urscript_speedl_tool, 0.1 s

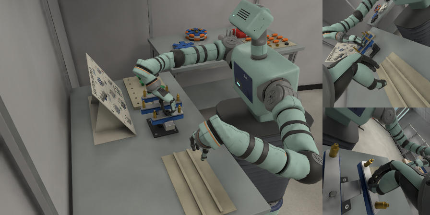R 6 623 835, 0 100 0, 83 0 -56, 19, tips 13 23 104, 18 55 105, 3 54 105. L 110 611 584, -1 100 0, 31 0 -95, 36, tips 13 -15 104, 18 -64 105, 3 -63 105. Base. Camera 750, -2 58 81, 100 3 0

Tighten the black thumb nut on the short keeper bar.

speedl(in_tool([0.000, 0.000, 0.000, 0.01, 0.01, 0.76]), a=5) # right
rq_move(244) # right
set_thumb([0.000, 0.000, 0.000]) # right
set_index([0.000, 0.000, 0.000]) # right
set_middle([0.000, 0.000, 0.000]) # right
speedl(in_tool([0.000, 0.000, 0.000, 0.00, 0.00, 0.00]), a=5) # left
rq_move(141) # left
set_thumb([0.000, 0.000, 0.000]) # left
set_index([0.000, 0.000, 0.000]) # left
set_middle([0.000, 0.000, 0.000]) # left
set_base([0.000, 0.000, 0.00])
